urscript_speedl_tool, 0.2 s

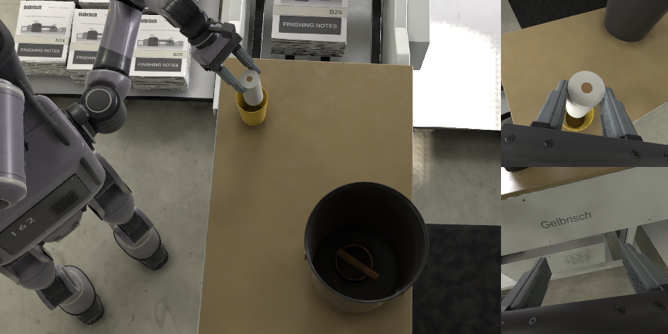R -673 1666 134, 87 47 -11, -12 0 -99, 94. L -75 1546 734, 62 65 -45, -62 4 -79, 43. Camera 2827, -4 94 32, 100 4 0

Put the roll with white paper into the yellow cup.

speedl(in_tool([0.000, 0.000, 0.000, 0.00, 0.00, 0.00]), a=5) # right
rq_move(0) # right
speedl(in_tool([-0.015, -0.007, -0.019, -0.08, 0.00, -0.08]), a=5) # left
rq_move(165) # left
